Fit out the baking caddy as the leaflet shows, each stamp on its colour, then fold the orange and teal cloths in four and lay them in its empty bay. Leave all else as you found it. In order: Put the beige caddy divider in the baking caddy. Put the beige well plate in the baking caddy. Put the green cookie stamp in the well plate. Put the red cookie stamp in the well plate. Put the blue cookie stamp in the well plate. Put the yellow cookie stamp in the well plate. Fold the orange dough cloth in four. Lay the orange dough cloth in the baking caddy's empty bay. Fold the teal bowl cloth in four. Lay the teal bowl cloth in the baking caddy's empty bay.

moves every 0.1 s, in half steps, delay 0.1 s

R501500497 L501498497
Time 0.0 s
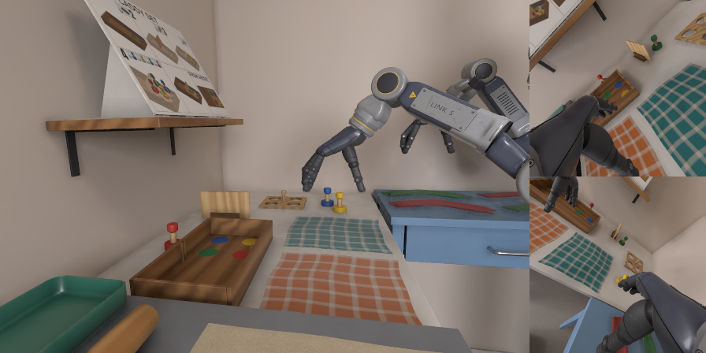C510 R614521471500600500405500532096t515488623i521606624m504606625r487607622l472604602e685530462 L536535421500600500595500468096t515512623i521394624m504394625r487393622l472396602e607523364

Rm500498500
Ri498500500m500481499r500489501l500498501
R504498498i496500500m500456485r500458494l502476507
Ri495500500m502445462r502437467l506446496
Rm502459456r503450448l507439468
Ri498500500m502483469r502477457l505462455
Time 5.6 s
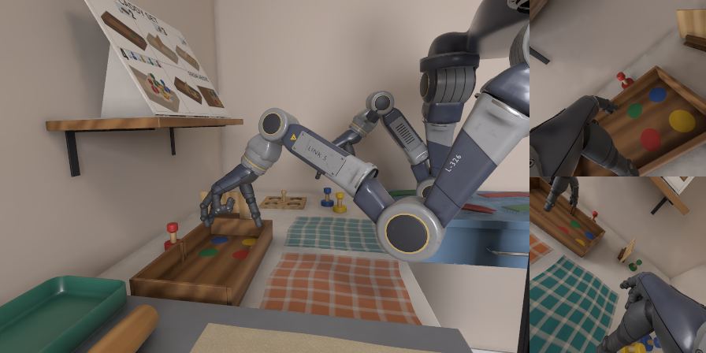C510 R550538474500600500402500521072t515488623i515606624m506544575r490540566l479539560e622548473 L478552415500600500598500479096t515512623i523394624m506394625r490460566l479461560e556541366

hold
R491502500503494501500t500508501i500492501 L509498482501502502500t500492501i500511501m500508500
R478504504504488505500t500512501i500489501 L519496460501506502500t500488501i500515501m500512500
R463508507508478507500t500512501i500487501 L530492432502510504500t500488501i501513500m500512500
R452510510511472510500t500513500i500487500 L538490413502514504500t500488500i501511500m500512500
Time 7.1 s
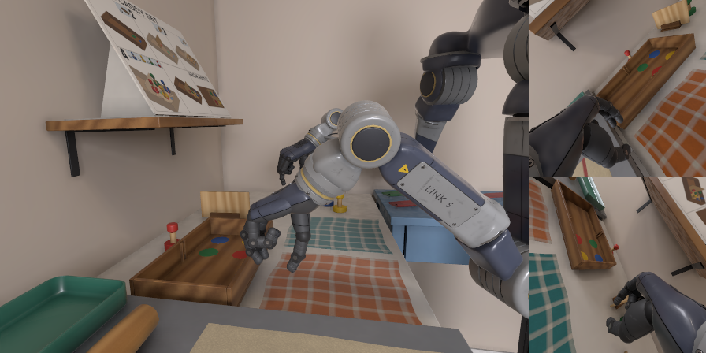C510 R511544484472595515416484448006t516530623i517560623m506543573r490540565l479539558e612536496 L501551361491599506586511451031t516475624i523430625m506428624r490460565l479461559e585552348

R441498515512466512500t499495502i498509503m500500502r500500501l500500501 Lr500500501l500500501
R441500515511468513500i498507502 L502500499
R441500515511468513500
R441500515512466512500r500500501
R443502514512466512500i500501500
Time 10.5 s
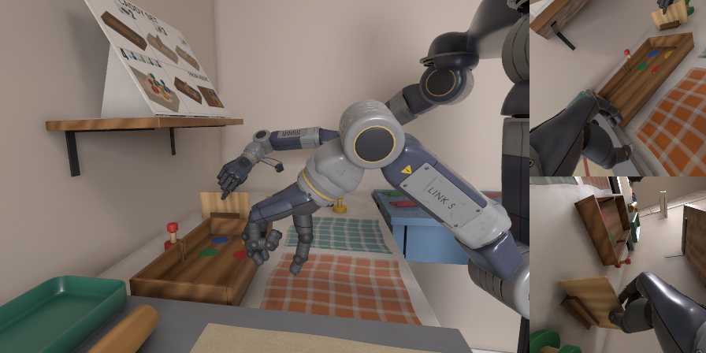C510 R462557496441580504481491402000t515538625i516557626m506543575r490540566l478539559e567512498 L501551361491599506586510450041t515481624i523425625m506425625r490460566l478461560e585552348

Rt501503498i501496498m500500499
Rt501507497i501491497m500500497r500501498l500500498
Rt501509496i501491496r500500497l501500497
Rt501511497i501491497m500500497r500500497
Rt501510497m500500497r500500497l501501497
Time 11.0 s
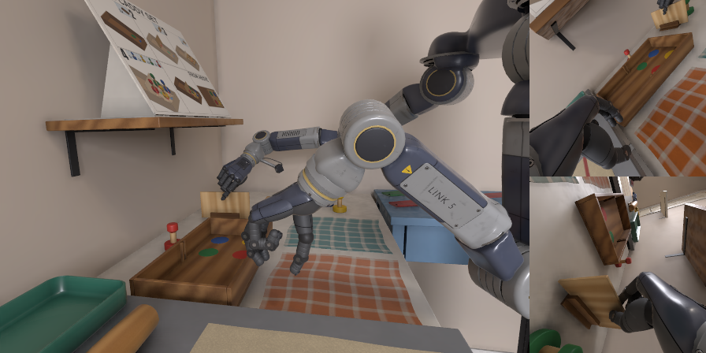C510 R462557496441580504481491402000t515539625i516555626m506544571r490540563l479539557e567512498 L501551361491599506586510450041t515481624i523425625m506425625r490460566l478461560e585552348

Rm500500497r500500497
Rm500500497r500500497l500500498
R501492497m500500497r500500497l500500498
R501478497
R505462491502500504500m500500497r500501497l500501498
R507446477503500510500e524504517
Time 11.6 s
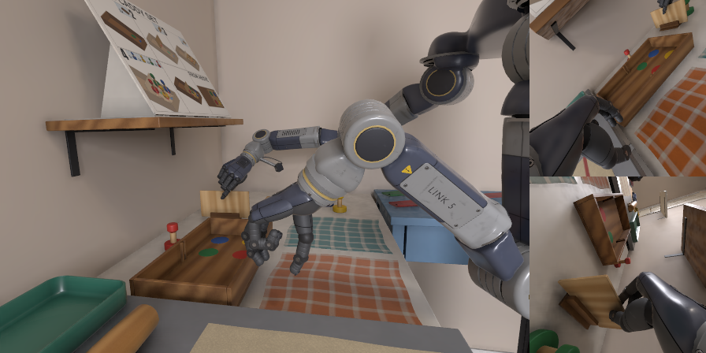C510 R462554495441580504481491402000t515539625i516555626m506544567r490540559l479540553e568512499 L501551361491599506586510450041t515481624i523425625m506425625r490460566l478461560e585552348

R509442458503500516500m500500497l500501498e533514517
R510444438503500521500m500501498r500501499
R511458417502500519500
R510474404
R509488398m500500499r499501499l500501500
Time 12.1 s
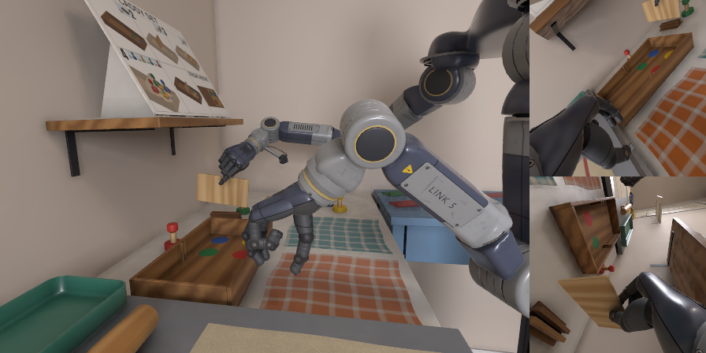C510 R464540479430571507482491402000t515540624i516554626m506545563r490542557l478541551e577519501 L501551361491599506586510450041t515481624i523425625m506425625r490460566l478461560e585552348

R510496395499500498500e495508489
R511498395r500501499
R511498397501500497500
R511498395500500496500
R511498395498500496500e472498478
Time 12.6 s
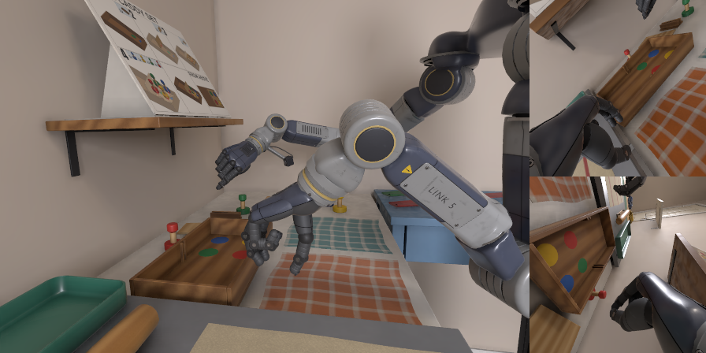C510 R466540451431572507482492402000t515542624i516553625m506545563r490543556l478542551e573521496 L501551361491599506586510450041t515481624i523425625m506425625r490460566l478461560e585552348

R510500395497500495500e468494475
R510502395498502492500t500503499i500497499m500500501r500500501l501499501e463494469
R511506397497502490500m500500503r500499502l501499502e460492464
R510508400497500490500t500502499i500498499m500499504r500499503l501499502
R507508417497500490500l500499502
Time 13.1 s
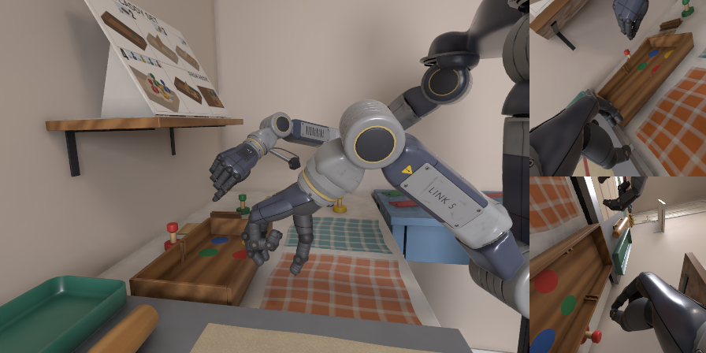C510 R468541422437577506480492402000t515542624i516553625m506545565r490542557l479541552e563519487 L501551361491599506586510451041t515481624i523425625m506425625r490460566l478461560e585552348

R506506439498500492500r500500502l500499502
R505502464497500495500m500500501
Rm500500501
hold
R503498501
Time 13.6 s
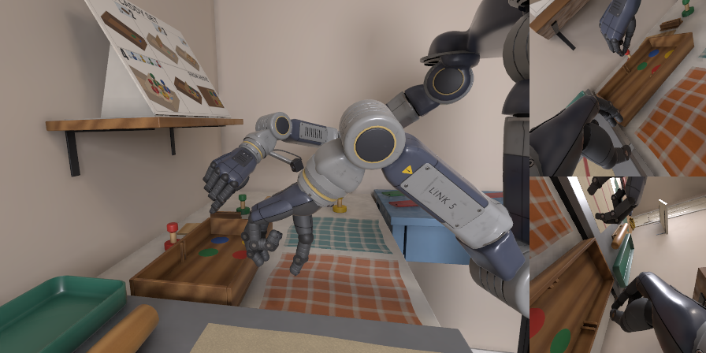C510 R469542410441581505479491403000t515541624i516553625m506544567r490542560l478540555e559518483 L501551361491599506586510450041t515481624i523425625m506425625r490460566l478461560e585552348

hold
R502500504500502500500t501500500i500499500m500500501r500499501
R498504514497508499500t500491501i499509501m500500502r500499503l500500502
R494506529493516495500t500480501i499519501m500500505r500499505l501499504
R491510542491524491500t500477500i499522500m500500505r500499505
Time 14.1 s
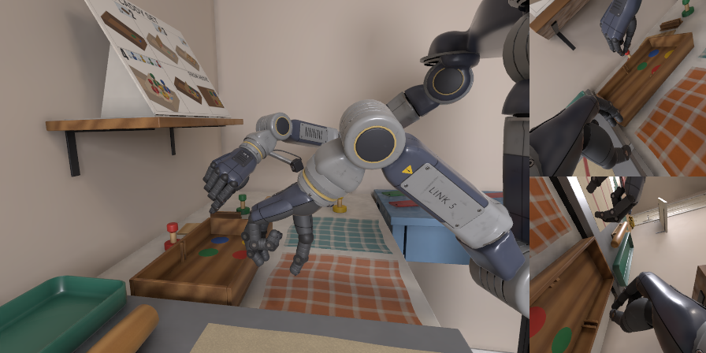C510 R469543412442581506475490404000t515537624i516558626m506544569r490541562l478540556e561520483 L501551361491599506586510451041t515481624i523425625m506425625r490460566l478461560e585552348

R489512552490528489500t500484500m500499504r500500502
R488512554489530490500m500500502r500500501l500500502
R487510557489530490500l500500501e510506511
R487510557490530489500e507502510
R486504558490532489500e505500506
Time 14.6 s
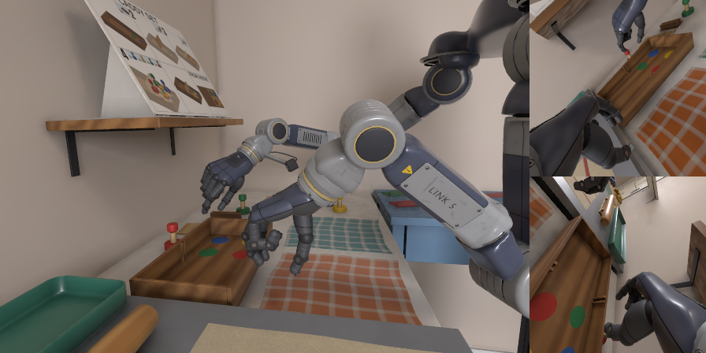C510 R465547427454588512449484415028t515517625i515577625m506544574r490540566l479539559e564522486 L501551361491599506586510450041t515481624i523425625m506425625r490460566l478461560e584552348

R486500558489532490500e503498505
R488498559489532490500
R488498559489532490500
R486498558489530490500
R486498558490530489500
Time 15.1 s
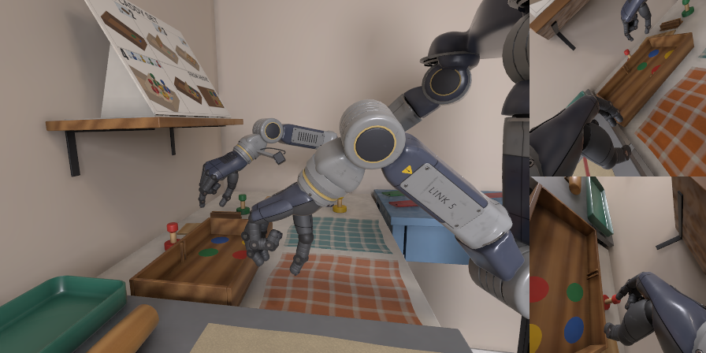C510 R462548444467593514424483437028t515517625i515577625m506544574r490540566l479539559e565521487 L501551361491599506586510450041t515481624i523425625m506425625r490460566l478461560e585552348

R487500557489532487500
R487504555488532488500
R489516550489530490500
R490530543490530489500
R492540539490532489500
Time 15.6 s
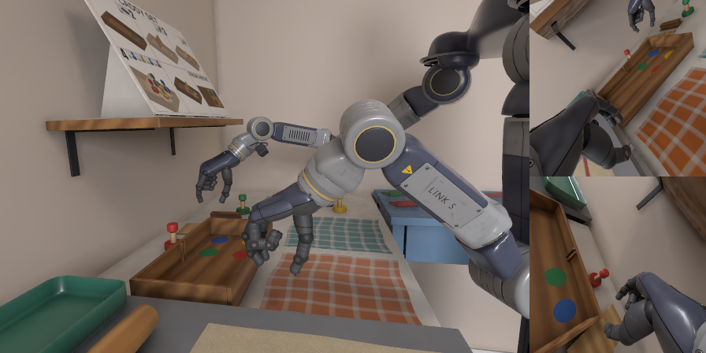C510 R458551459482598511408487464028t515517625i515577625m506544574r490540566l479539559e563520487 L501551361491599506586510451041t515481624i523425625m506425625r490460566l478461560e585552348

R491544537489532490500
R492546535489530490500
R493546537490530489500
R494544534491528491500e487492491
R493542528492524493500e487492491
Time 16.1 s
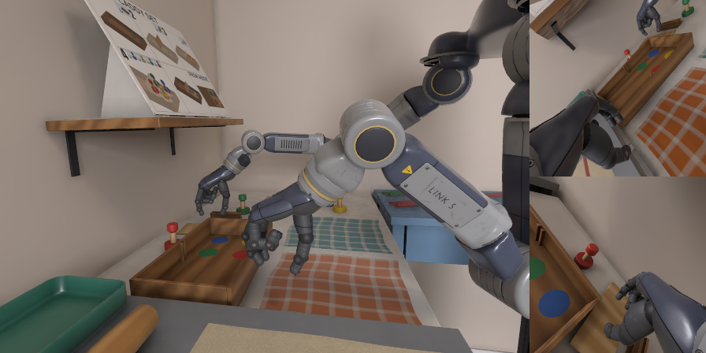C510 R456564469495600503400495494028t515517625i515577625m506544574r490540566l479539559e561520484 L501551361491599506586510451041t515481624i523425625m506425625r490460566l478461560e585552348

R496536520496516495500e489494490
R500524509499508498500
R502512504500504500500
hold
hold
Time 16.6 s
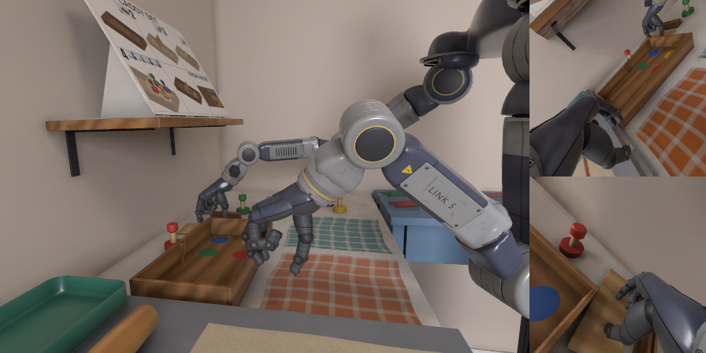C510 R455571472498600500400498505028t515517625i515577625m506544574r490540566l479539559e560520482 L501551361491599506586510450041t515481624i523425625m506425625r490460566l478461560e585552348

R502498499
hold
R502500499
R502504499
R508508498
R518508496500504500500
R530510492500508500500
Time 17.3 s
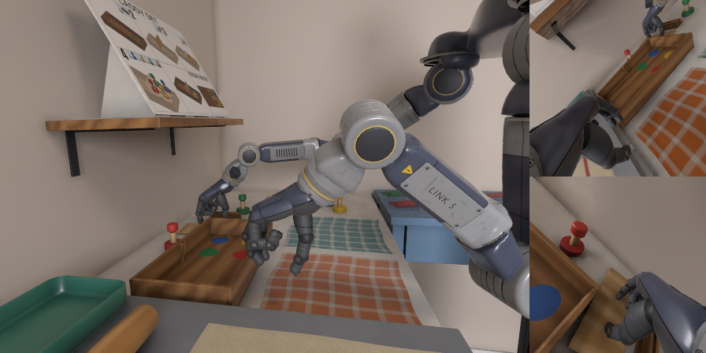C510 R456572472498600501400498506025t514520624i515577625m506544574r490540566l479539559e561521482 L501551361491599506586510450041t515481624i523425625m506425625r490460566l478461560e585552348

R540508492500510500500t501497500
R547508491499512498500t501494500
R548508490499514498500t501493501
R548508488500514500500t501493501
R548508488500512500500t501493501
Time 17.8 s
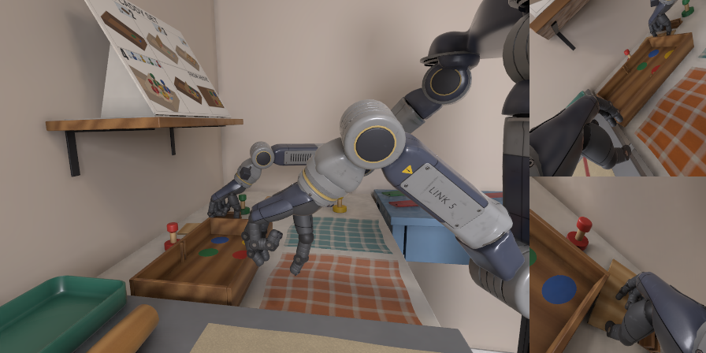C510 R467572470497600500401497517029t515517624i515578625m506544574r490540566l479539559e570529484 L501551361491599506586510450041t515481624i523425625m506425625r490460566l478461560e585552348

R550506489499508498500t500498500
R550506489t500502500i500497500
R550506489i500496500e535520503
R552506488
R552506488i501495500
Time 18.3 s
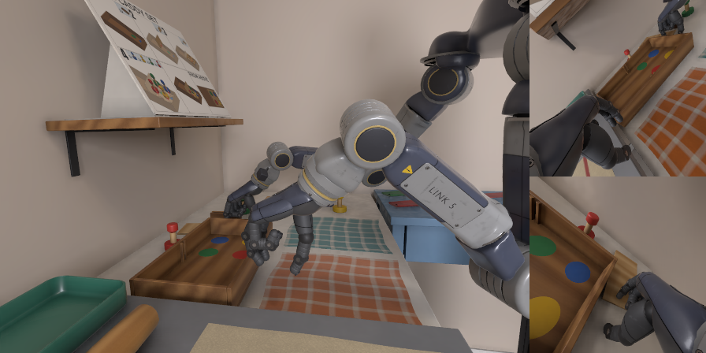C510 R479572467497600500402497520030t516516625i515579625m506544574r490540566l479539559e581536484 L501551361491599506586510450041t515481624i523425625m506425625r490460566l478461560e585552348

R551506486
R548506488
R538500491i500501500
R526498494
hold
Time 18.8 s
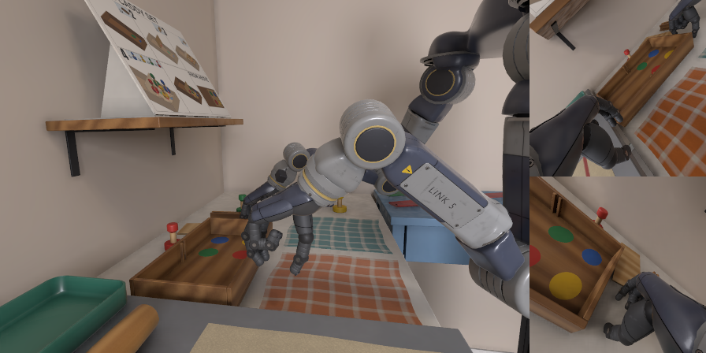C510 R490573464498600500402498521028t516517625i515576625m506544574r490540566l479539559e590541481 L501551361491599506586510450041t515481624i523425625m506425625r490460566l478461560e585552348

hold
hold
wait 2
R503498501
hold
hold
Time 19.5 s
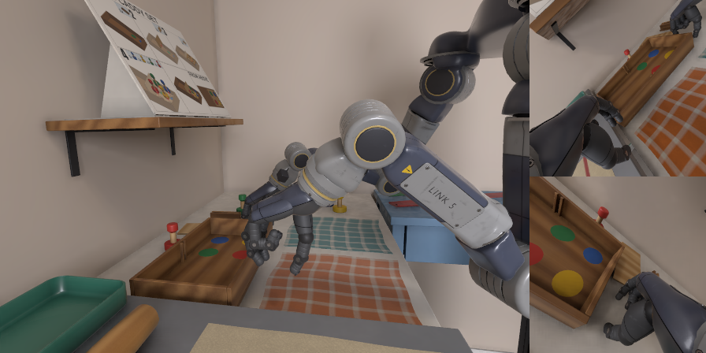C510 R490573464498600500402498520028t516517625i515576625m506544574r490540566l479539559e590541481 L501551361491599506586510450041t515481624i523425625m506425625r490460566l478461560e585552348

hold
R488492503
R474484506
R456482510500496500500
R440484513500492500500e443462521
R428490517501490502500e438454519
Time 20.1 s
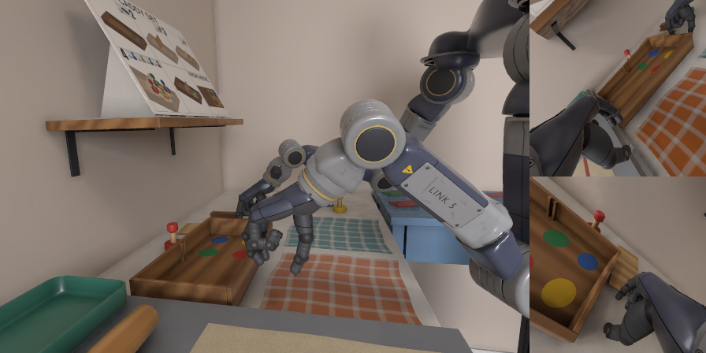C510 R483570466499600500402499518028t516517625i515576625m506544574r490540566l479539559e581536485 L501551361491599506586510451041t515481624i523425625m506425625r490460566l478461560e585552348

R425496519501488502500
R425498519500486500500
R426498516500486500500
R435502513499490503500
R450510511499494503500
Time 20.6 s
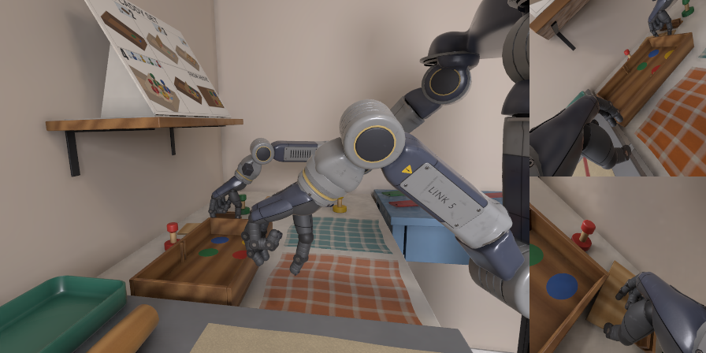C510 R462570471500600500400500507028t516517625i515576625m506544574r490540566l479539559e564523484 L501551361491599506586510451041t515481624i523425625m506425625r490460566l478461560e585552348

R469514508501496502500
R485514505
R496512502
R503514501t499502500
hold
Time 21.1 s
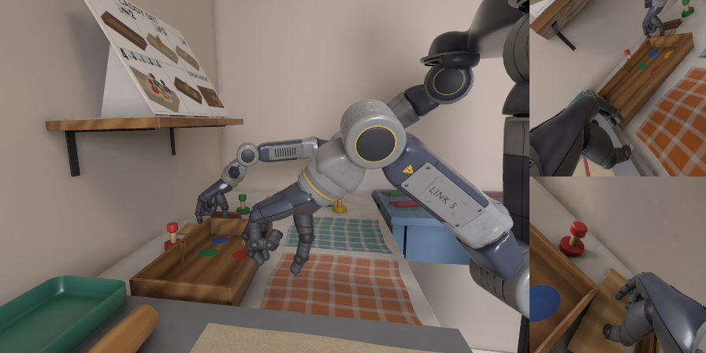C510 R455572472499600500400499504030t516515625i515576625m506544574r490540566l479539559e559519481 L502551361491599506586511451041t515481624i523425625m506425625r490460566l478461560e585552348

Rt499503500
Rt499504500
hold
R505514502
R510514502501502502500t500505499
